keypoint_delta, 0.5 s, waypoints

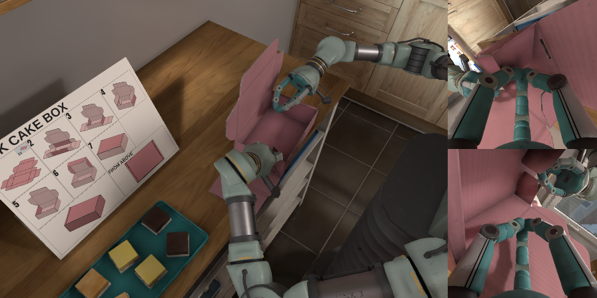R 169 734 735, -66 38 -65, -27 -92 -27, 0, tips 0 -4 146, 3 6 147, -7 4 146. L 133 773 592, 44 62 65, -34 79 -52, 0, tips 0 6 147, 6 -3 147, -5 -4 148. Base. Camera 1686, 1 78 62, 100 -1 0

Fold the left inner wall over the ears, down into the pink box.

R500503500509529508491467491t500523484i472479473m529484475 L518501500488526482511473517t500475483i471517475m531519472 B500500500
